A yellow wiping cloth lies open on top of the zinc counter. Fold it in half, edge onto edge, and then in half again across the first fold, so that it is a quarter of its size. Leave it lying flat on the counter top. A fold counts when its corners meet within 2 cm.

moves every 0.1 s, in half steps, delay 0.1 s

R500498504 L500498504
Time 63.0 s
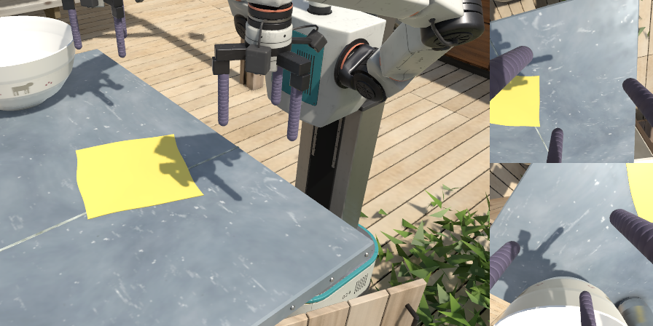C535 R419611517500600500564500423116e477547598 L506601422500600500564500423116e589567466

L488504510500502500500
L468516518500508500500
L448530528500512500500
L434540536500516500497
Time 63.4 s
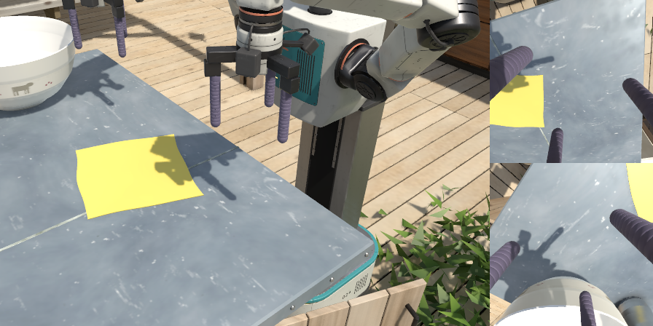C535 R419611518500600500564500423116e476547598 L501604424500600500561500421116e587567466

L424542542498518500500e450514488
L422538544498518502496e444516490
L422536542500520502500e440516494
L422536542500520502495e436516498
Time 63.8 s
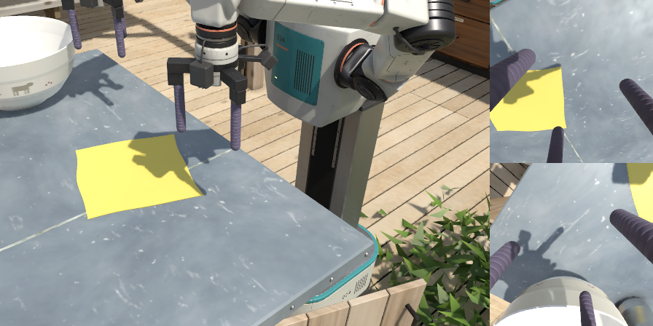C535 R419611517500600500564500423116e477547598 L484614433500600500550500413109e577569465

L424536542500520502500e434516500
L426536540500520500496e434518502
L426536540500518500500e434520504
L428538538498518502497
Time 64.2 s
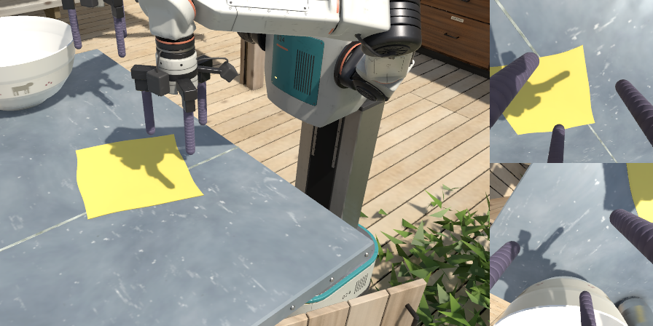C535 R419611518500600500564500423116e477547598 L465623442501600500534500406100e559573465

R502500502 L432542536500516502500
L436546534500514502500
L440552532500512502500
L446556530498508502500e448534502
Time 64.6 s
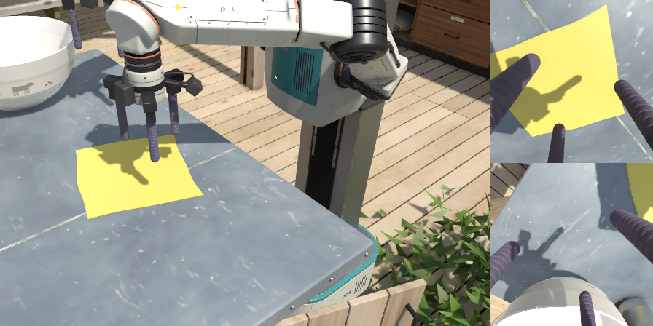C535 R419611517500600500564500423116e477547598 L452633449501600500524500403097e549577467

L458558524498504502500e460536498
L472556516500502502497
L484546510500500502497
L492534506
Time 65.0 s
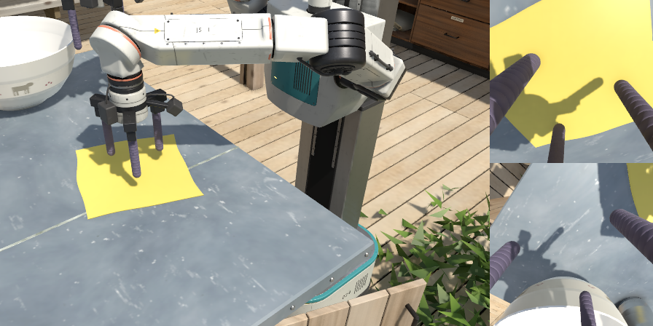C535 R419611517500600500564500423116e477547598 L443646453501600500521500402096e541583467

L496520504
hold
L502500502
hold
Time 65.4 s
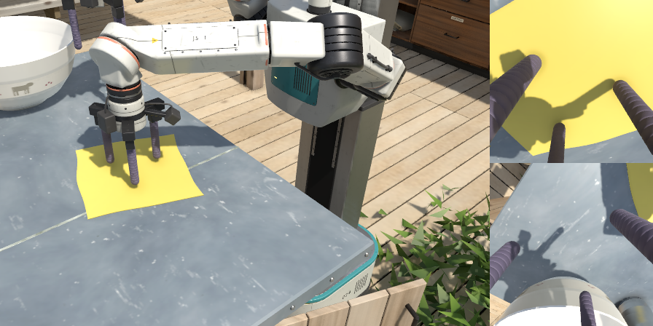C535 R419611518500600500564500423116e477547598 L442650453500600500522500402094e540585467

hold
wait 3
L502496502
hold
L502496502
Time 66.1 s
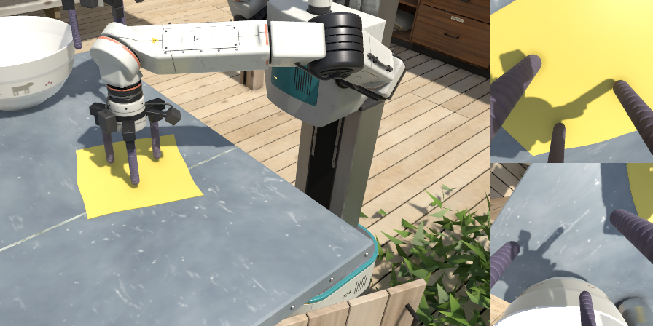C535 R419611517500600500564500423116e477547598 L442650454500600500522500402094e540584467

hold
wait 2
L502506502
L502518502
L502522502
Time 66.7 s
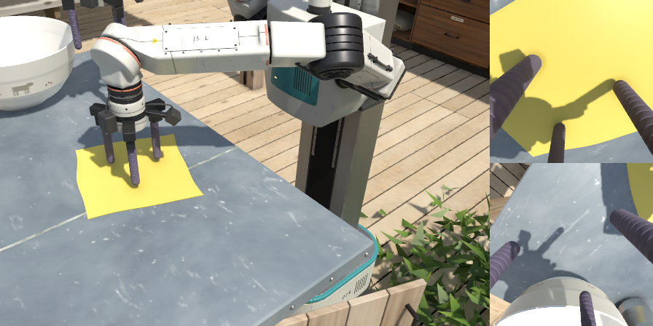C535 R419611518500600500564500423116e477547598 L442651454500600500522500402094e540584467

L502514502
L508510510500498500500
L516510522500494500500
L530508542500488500500
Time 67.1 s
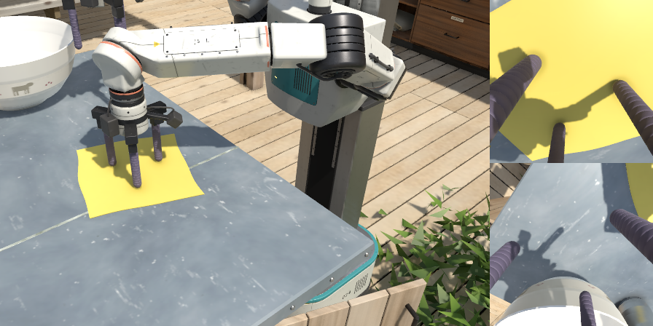C535 R419611518500600500564500423116e477547598 L443652455500600500524500403094e542584466

L544508562500484500500
L554506578500478500500
L560506586500474500500
L560506586500476500500
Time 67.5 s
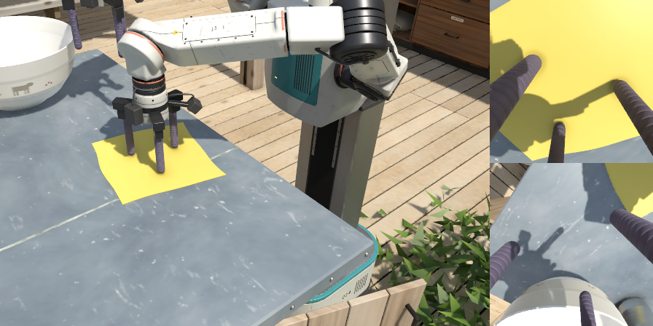C535 R419611518500600500564500423116e477547598 L452652468500600500537500407094e549577467

R500498502 L558506580500478500500
L546506564500480498500
L532506546500486498500
L520506528500492500500
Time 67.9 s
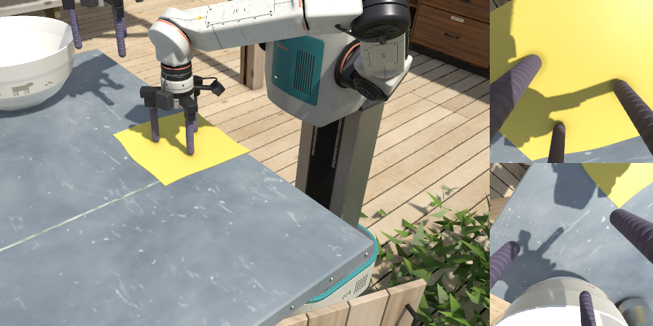C535 R419611518500600500564500423116e476547598 L463652483500600500551500414094e558567471

hold
hold
R506498502 L504502502
R526498502 L506482500e502502498
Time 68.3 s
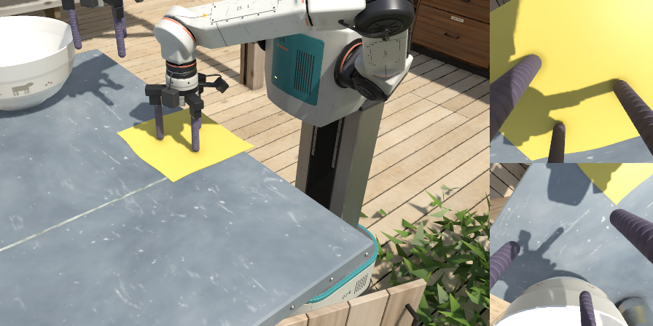C535 R419611518500600500564500423116e476547598 L465652485500600500553500415094e560565473

R550498504 L508460496e508496500
R572498506498502502500 L514454492498502502500e516492502
R580500506498504502500 L522462490498502502504e522494500
R570506504496508502500 L528476492496506502500e526496494
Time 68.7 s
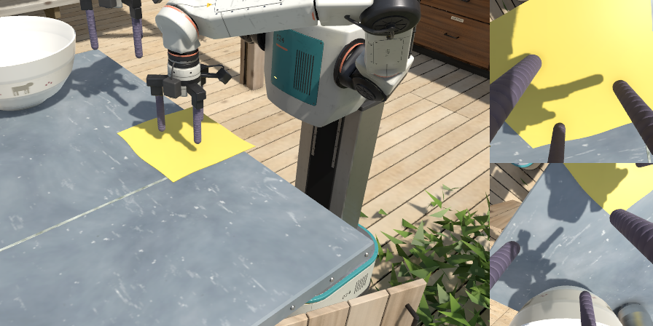C535 R430611518499600500564500423116e483544601 L467645484499600499552500415094e563564473

R556512500494512504500 L528486492494510504500e530498492
R548514500492514504500e512490532 L528492494492510506509e534500492
R552518502490518504500e462496560 L534490496490512506500
R552520504488522506500e440500572 L542490498488516508500
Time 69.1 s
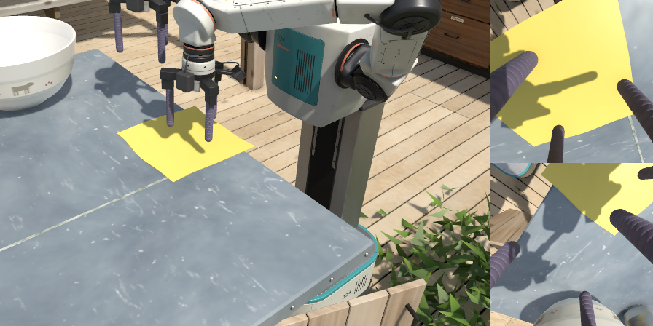C535 R443614518495600495556498417116e492541607 L473642482495600495546498411103e571563471

R554524504486522510500e444504564 L546490498486518510505
R556528500484524512500e454506554 L550490496486518512500
R554534498482526512500e466508542 L552490496486518512504
R550538500482528512500e476506530 L552492498484520512500
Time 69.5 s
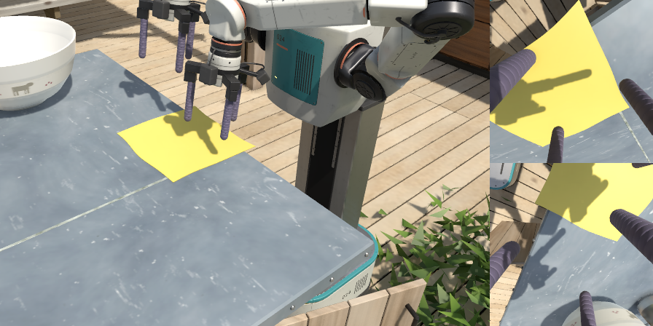C535 R456622518484597484538491408116e480541624 L485640481484598485532491406112e590566468

R544544500480526512500e484504518 L548492500482520512504
R538554500480522512500e490502508 L542492500482516514500e562540478
R526560502482518514500e492504496 L532498502482512514500e548550470
R510562498486510512500e480508486 L516514500486506512500e524540474
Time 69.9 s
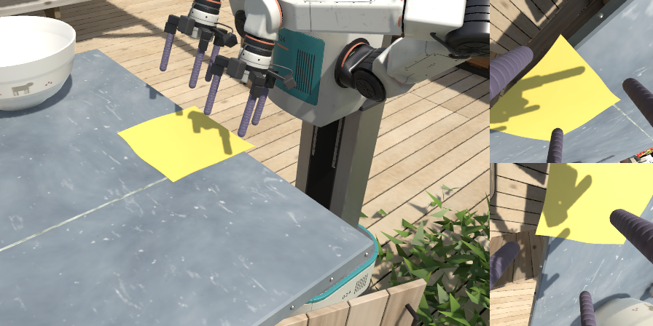C535 R465633517470592475522481404116e479542626 L494639480471592475521480404116e605574463

R498558498490504508500e468512480 L504522500492502508500e508528480
R492548498494500506500e464514480 L498526502494500504500e498522484
R494532500496500504500e470512484 L498520504496500504500e496518486
R500512502 L502510504
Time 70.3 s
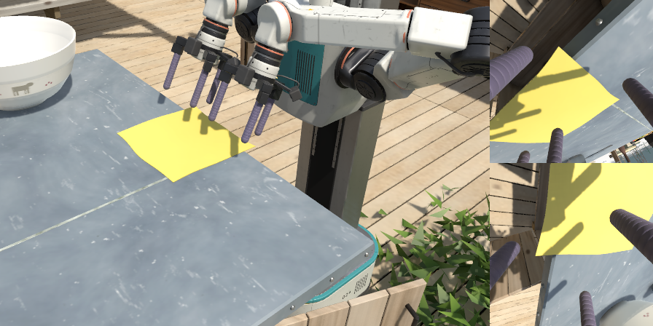C535 R464644516465589471522478405116e473544623 L494644480466589471522477405116e606579460

hold
L502498504
hold
hold
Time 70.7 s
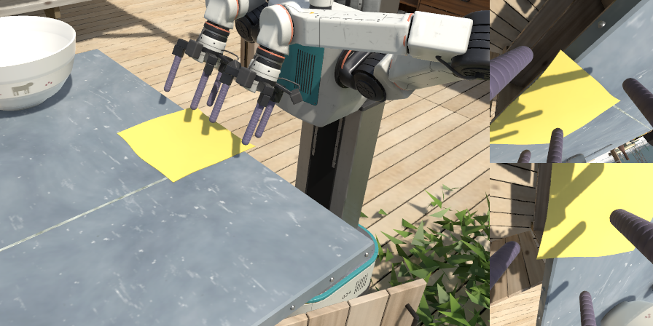C535 R464644516465589471522477405116e472544622 L495644480465589470522477405116e606580459

hold
R498498504 L498498504
hold
hold
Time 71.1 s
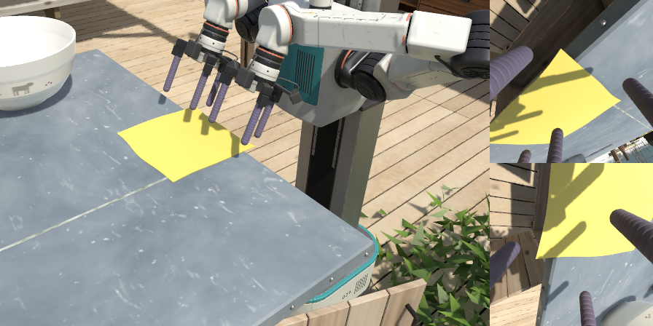C535 R464644516465589471522477405116e472544622 L494644480465589470522477405116e605580459

R500498504
hold
L500500502
R498510500e480510490 L498512500
R494526496500498500500e460518480 L496526496
R492536496e454522476 L494534496
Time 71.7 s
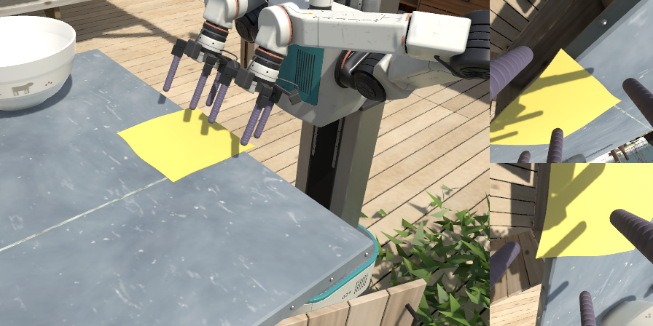C535 R464645516465589471522477405116e470545622 L494646480465589470522477405116e605580459

R496534496e458524478 L494532496
R492524494e468520480 L492524494
R484514488e480514482 L484514488500500500500
R478506484e486512482 L478506484
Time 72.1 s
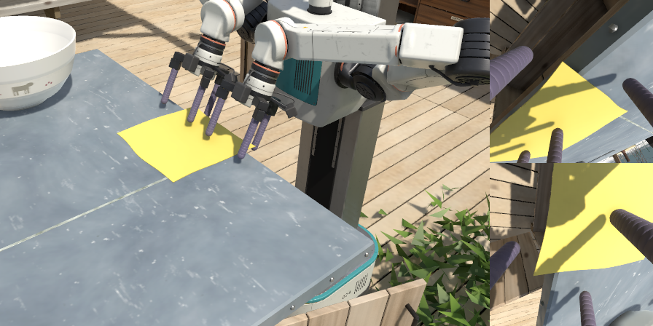C535 R462653514465589471523478405116e462549617 L492653478466589470522477405116e603582457

R476500484500500500494e486510486 L478498482500500500494
R482484488e490506496 L482484488
R490470494500500500471e494502506 L490470496500500500469
R498462500e498500510 L496462500
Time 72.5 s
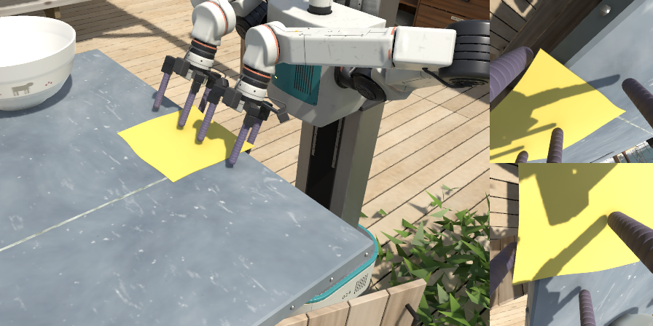C535 R457652510466589471522478405105e459551616 L487652474466589471522477405104e599581457

R502462502498500500460 L500464502500500502460
R498470500498500500464 L500468500498500502464
R498482500498500502460 L496476498496498502460
R504500506500502500466 L502500506500500500465
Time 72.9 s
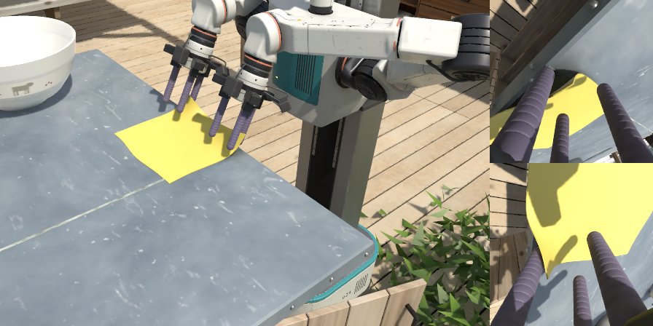C535 R457645511466589471523477405049e460551618 L488646474466589471522477405050e601580458

R508500510500502500467 L508500510500500502466
R510498510 L510496508
L506496506
hold
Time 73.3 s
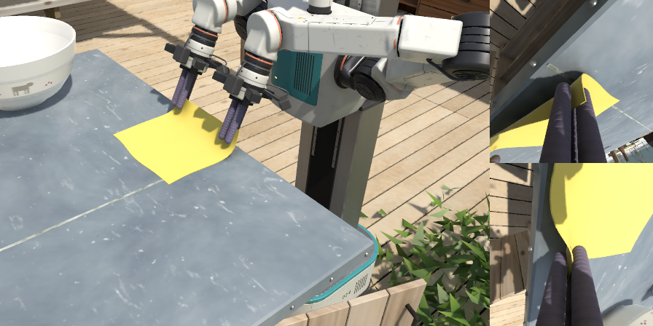C535 R458646511465589471522478405008e461550619 L489646475465589471522477405008e602580458

L500500502500500498500
R498488500502500496500 L498488502504500494500
R498472500508498490500 L496472500508500490500
R496462500512498486500e474516496 L494462498510500488500
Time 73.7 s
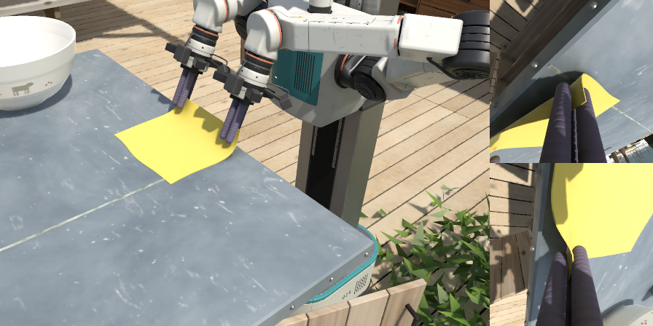C535 R458645511466590472522478405008e461550619 L489645475467590472522478405008e601579459

R492460498512500484500e476516490 L494458496512500484500
R490458494514502482500e482514480 L492456494516500482500
R490456492518502480500e484514470 L490456494518500480500
R488460490520500478500e484516460 L488460492518500476500
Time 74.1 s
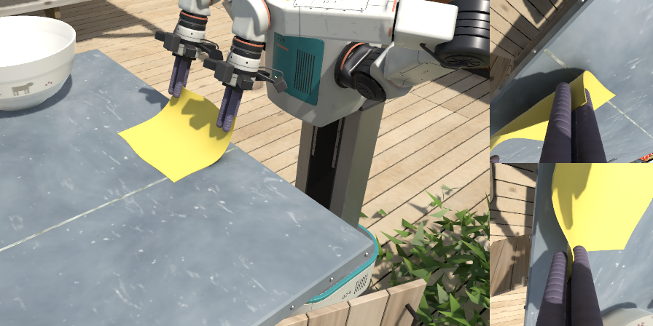C535 R457636510478595480520485403008e456553618 L487636474478596481520485403008e597574461

R486466490522500476500e486520450 L486466490520500474500
R484476490522500474500e486524442 L484474488522500474500
R482484488522500474500e486526436 L482482488522500474500
R482488486522500474500e488530430 L482488486522500474500
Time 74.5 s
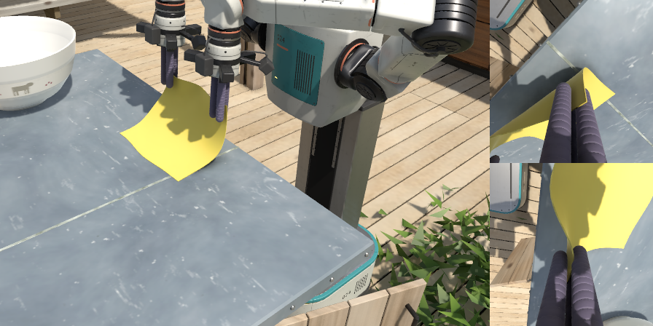C535 R453629508496600496518497402008e453557608 L484629471497600497518497402008e584569464

R482490486522500474500e492534424 L482490486522500474500
R480490484524500474500e496540420 L480490484522498474500
R480492484522500476500 L478492484520500474500
R486496490514500484500 L486496490514500484500
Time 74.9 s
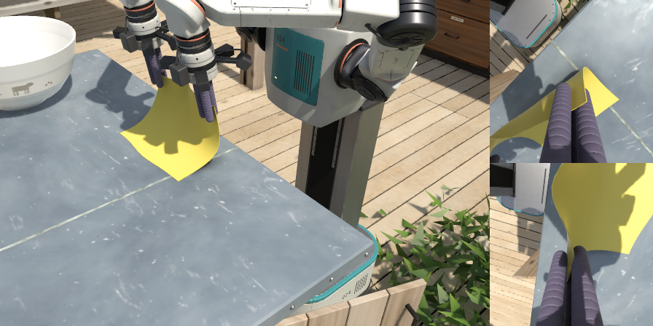C535 R448626503519597516519512403008e452566589 L479626467519597516519513403008e562568469

R496498498506500494500 L496498500504500494500
hold
R504496506
hold
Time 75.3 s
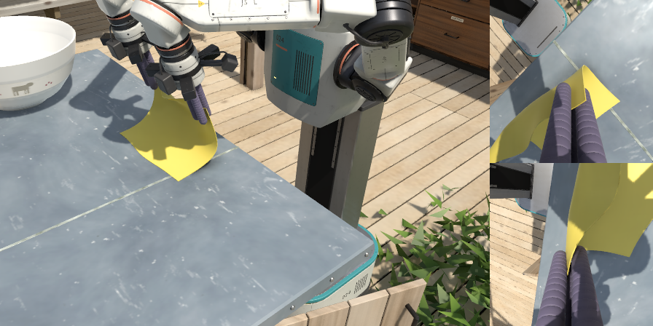C535 R447626502524595520520516403008e452567586 L478626466524595520520515403008e560568470

L498500500
hold
R500500502 L500500500
R502500502
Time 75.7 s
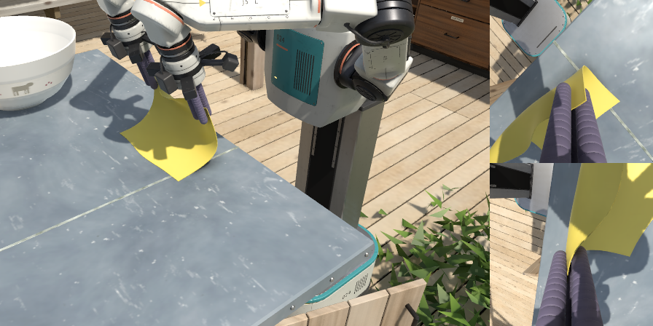C535 R447626502524595520520516403008e452567586 L477626466524595520520515403008e560568470

L502498502
hold
hold
R488498496502500498500 L492500494502500498500
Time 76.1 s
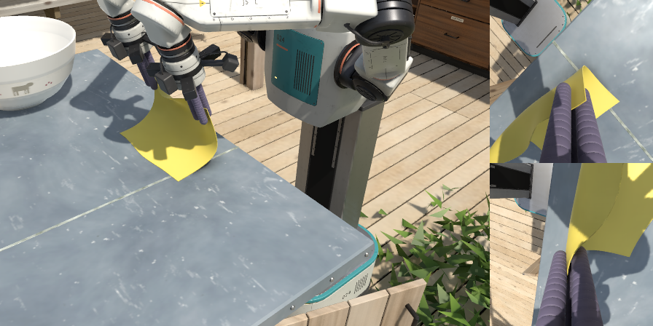C535 R447626502523595520520516403008e452567586 L477626465524595520520515403008e560568470

R476500488504500496500 L482500486504500496500
R470508482504500494500 L478506480504500494500
R470512482504500494500 L478510478504500494500e450526500
R472514482506500494500 L478514480506500494500
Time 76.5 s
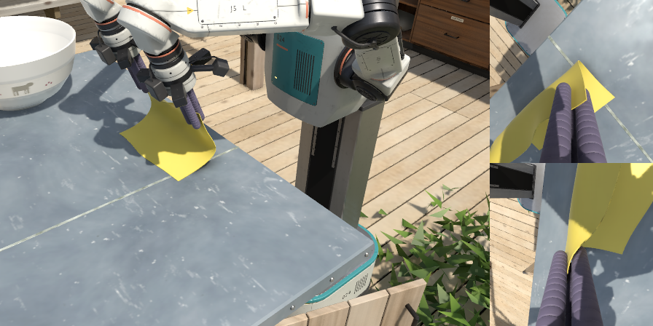C535 R441628498528593523521518404008e452573578 L473628461528593523521518404008e551572470

R474520482506500492500 L478520480506500494500
R478534486506500494500 L480532484504500494500
R482544492506500494500 L484542490504500494500
R490546496 L492546494504500496500
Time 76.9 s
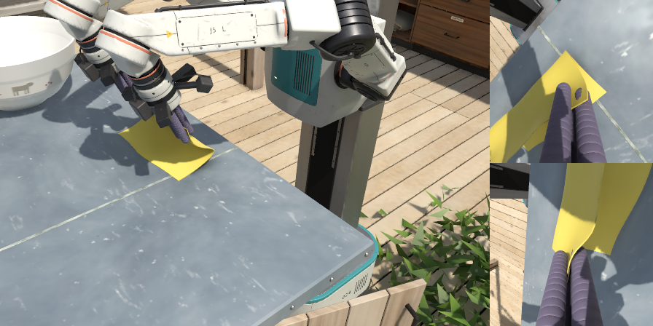C535 R436634494532591527521521405008e452581570 L469634457532591527521521405008e543576471

R498546498 L498544498502500498500
R502542502500500500500e484526496 L502540502e492528484
R502538506 L502536504
R502532506 L502532504
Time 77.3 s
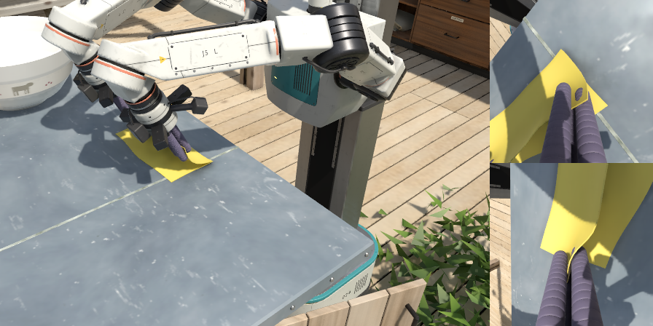C535 R435644493534590528522522405008e450587568 L468644456534590529522522405008e541582468

R504526506 L504526506
R504514506 L504514504
hold
hold
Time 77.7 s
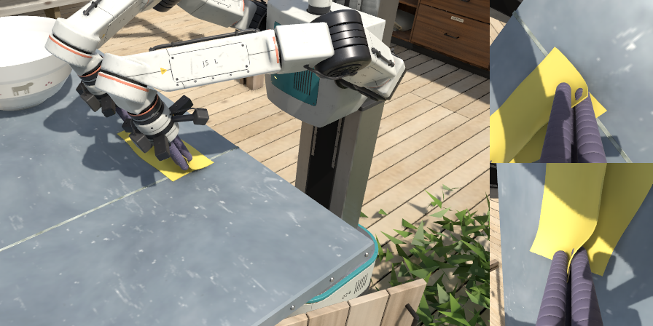C535 R435648494534590528522522405008e448588569 L468649457534590529522522405008e542584466

hold
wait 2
R504498504 L504498504
R506498506 L506496506
hold
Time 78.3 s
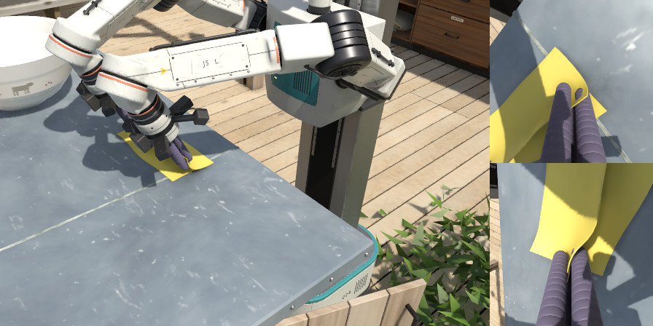C535 R436648493534590528522522405008e448587569 L468649457534590529522522405008e542583466

R502496506
hold
hold
R500500502500500500512 L498498500500500500512
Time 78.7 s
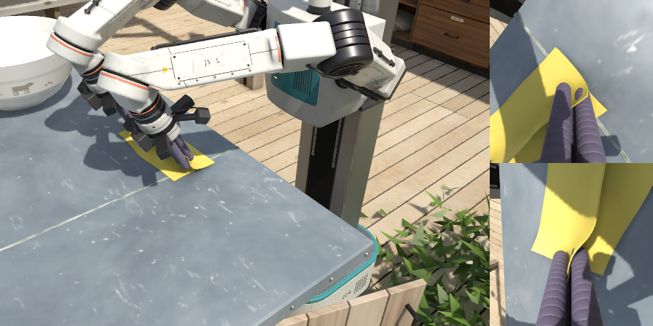C535 R436648494534590528522522405008e448587570 L469648457533590529522522405008e542583466

R498498500500500500527 L496494498498500500527
R494490498 L494488498
R492482496500500502518 L492480496498500502522
R486470492496500506500 L486470490496500506500
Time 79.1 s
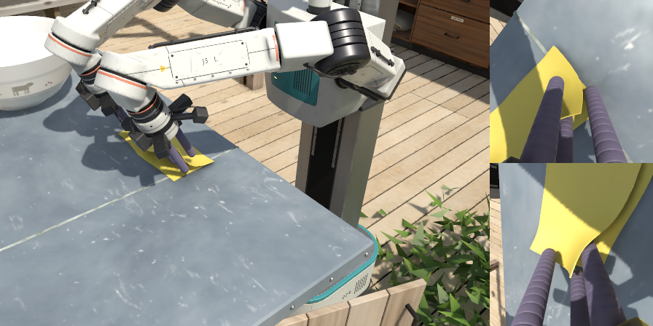C535 R435647493534590528522522405035e448588568 L468647456533590528522522405035e541583467

R480460486490500512503 L480458484490500512504
R480450484484500518500 L480446484484500518500e506488504
R482446488482500522505 L482444488482500520505
R488446500480498522500e502454536 L486460498480494522500
